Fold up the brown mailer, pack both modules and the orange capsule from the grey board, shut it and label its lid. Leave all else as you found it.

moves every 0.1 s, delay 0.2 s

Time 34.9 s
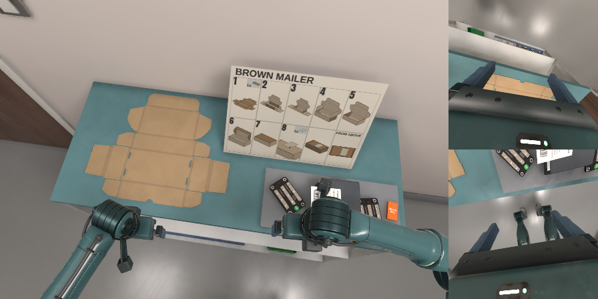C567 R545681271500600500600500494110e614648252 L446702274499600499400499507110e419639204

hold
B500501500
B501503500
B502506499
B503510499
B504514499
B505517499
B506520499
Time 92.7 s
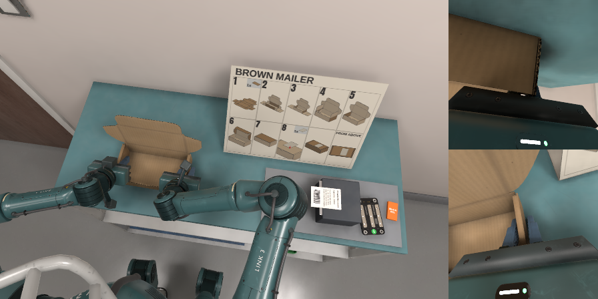C567 R471722327511571569599500484022e531648285 L420727335513571569402500518009e340688279

R493456503
R491448512
R489446520
R488464529500500500503
R490488536
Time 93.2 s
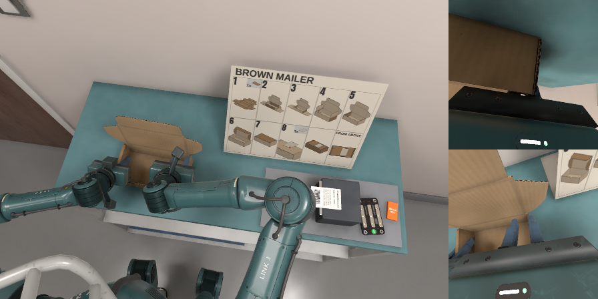C567 R468700330512571569599499484022e531635281 L421727335513571569402500519009e340688279

R496506538500500500496
R502513535
R506518530
R505520525
R504515515
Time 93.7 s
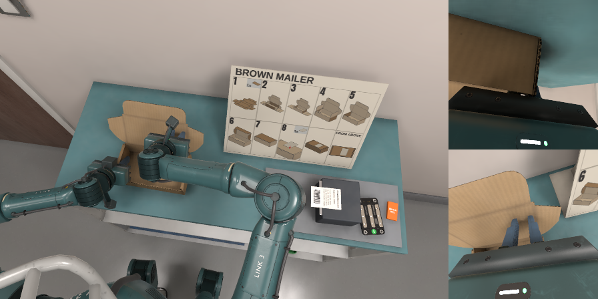C567 R466700348512571569599500484021e527639284 L420727335512571569402500517009e341688279

hold
R501502501
hold
R501501501500500500540
R512490492500500500540
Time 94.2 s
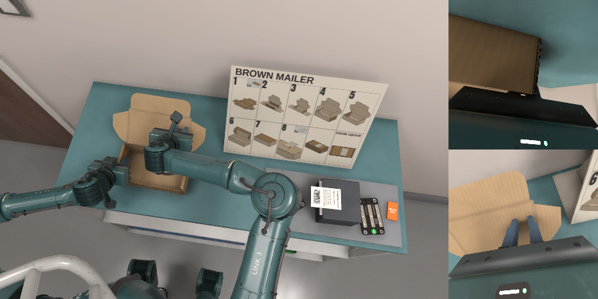C567 R466704351511571569599500484021e526641285 L420727335512571569402500517009e341688279

R528474480500501500540 L501501500501501500515
R543474473499510504540 L500500500
R549491472498523510540e534491481 L500498500
R549504475497533514535 L498490500499500500500
R545505477497537515500 L496479498496499501516
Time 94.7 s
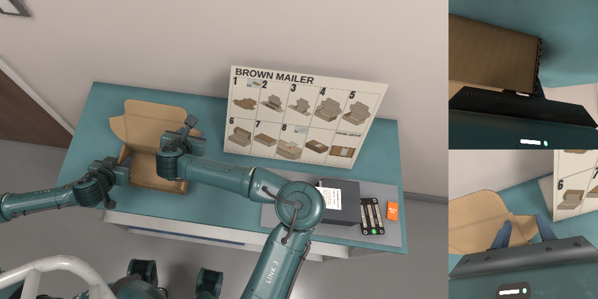C567 R484697341519574565593508464064e540636278 L420726334513571569402500518024e340687279

R541502477496538516500 L496467496491499501500e501479510
R540502477496537516500 L497460494486499501500e504474514
R539502478497536515500 L496467495481495497500
R539502478497537515500 L494482499478489492500
R538501478496537515500 L492494503476485487500
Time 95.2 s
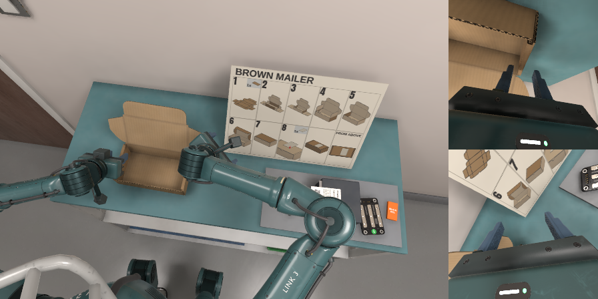C567 R503698331532583545553524419086e552639271 L419712332511583555401503514040e341678283

R538502478496536515500e525505478 L492498504475483486500
R537502478497536515500e524505476 L492498504476483486500
R536501478497536515500e524506474 L493497504476483486500
R535501479497536516500 L493496504476483486500
R535501479497536516500 L493495504476483486500
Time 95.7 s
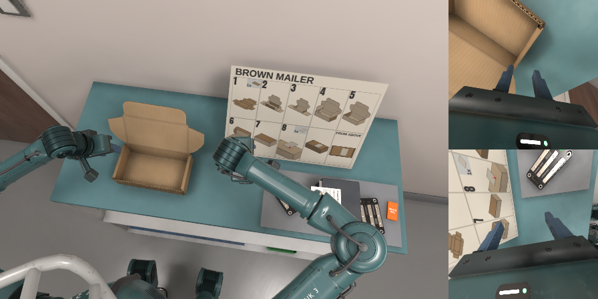C567 R523699320528594519485524404086e564642260 L414710334522595520406526479040e342677284

R535503479496536515500 L493496504476483486500
R535504480497535515500 L493495505476483486500
R535518480497532513500 L494494506476483486500
R535537480497526511500 L494494506476483486500
R527538485498517507500 L494494506476483486500
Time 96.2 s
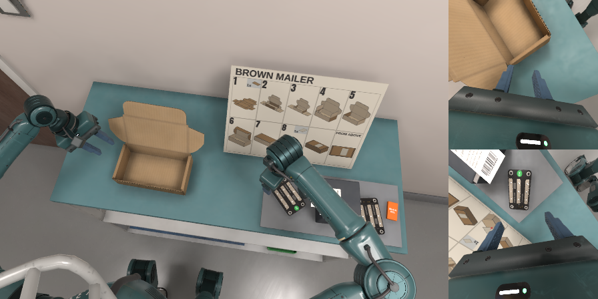C567 R541702310507600502427506432086e576649244 L411707337545589490427530439040e343679285

R513520493500508503500 L494493507476483486500
L493492507477483486500
L493493508476483486500
L494492508476483486500
L494492509476483486500
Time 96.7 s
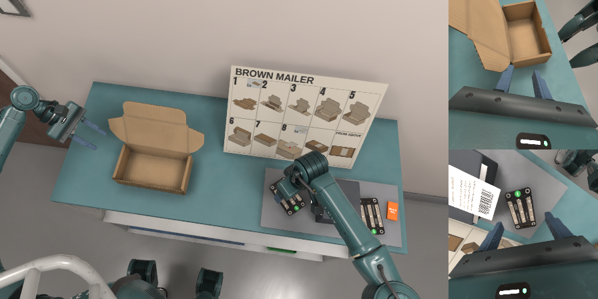C567 R548711306500600500417500445086e579654237 L407703340571566474457512411040e345682285

L494492511476483487500
L496494513476484488500
L502498517476489493500
L509503522476495499500
L512504521480499503500
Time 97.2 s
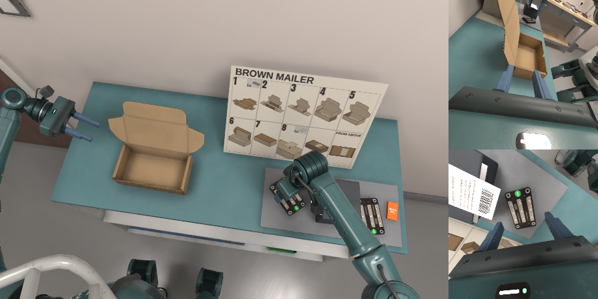C567 R548711306501600500417500444086e579654237 L405700347589537475483478404040e348685286

L510504515486501503500
L505502507493501502500
L503501503
L500501501500500501500
L500500500
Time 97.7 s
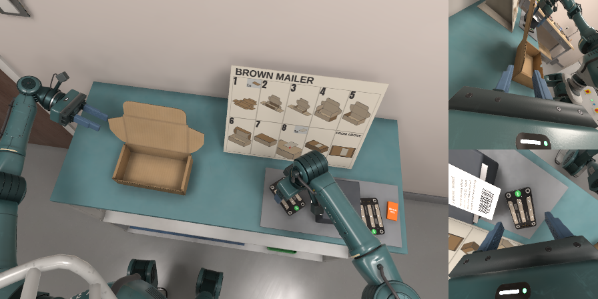C567 R548711306501600500417500444086e579654237 L409702353588533467484456411040e363680296

L500500500
hold
hold
R500504500
R502520501500501500500
R504536501500502501500e499506504
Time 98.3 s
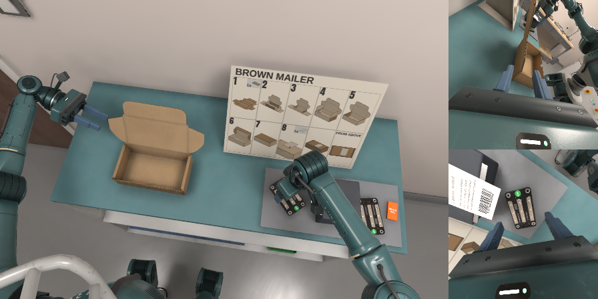C567 R548711306501600500417500444086e579654237 L409702353588534467484456411040e363680296

R503537501
R501527500
R500517500
R500511500
R500506500
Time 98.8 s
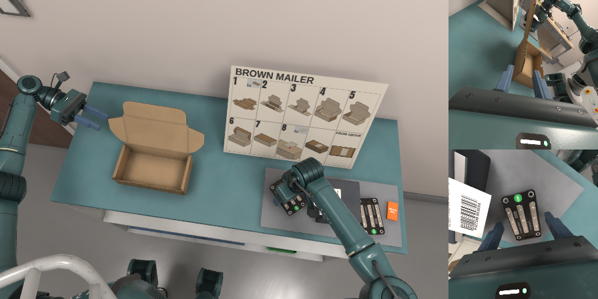C567 R549726306500600500416500446086e579657238 L409702353588534467484456411040e363680296

hold
hold
R500500500500500500473
hold
hold
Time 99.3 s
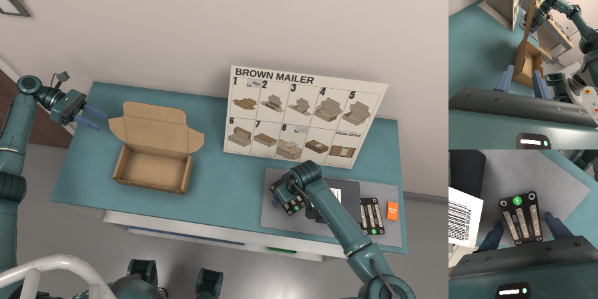C567 R549728306500600500416500446085e579657239 L409702353588534467484456411040e363680296

hold
hold
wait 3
R500492500500500499500
R499482500
R497461502
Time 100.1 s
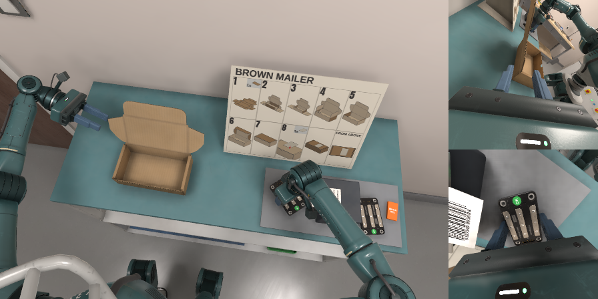C567 R549728306500600500416500446065e579657239 L409702353588534467484456411040e363680296

R491444502500498500500
R475440505500495500500
R457450508500492500500e488478524
R442471511499488500500
R435488512499484500500
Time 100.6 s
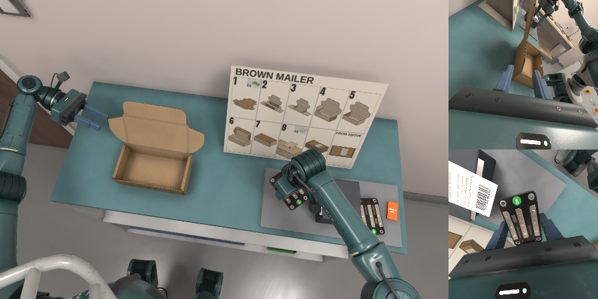C567 R540703308501600500419501441065e576650242 L409701353588534467484456411040e363680296

R431498512500483501500
R430499513501483501500
R430500513500483501500e463492544
R431500513500483500500e458491542
R431500513500483500500e454494540
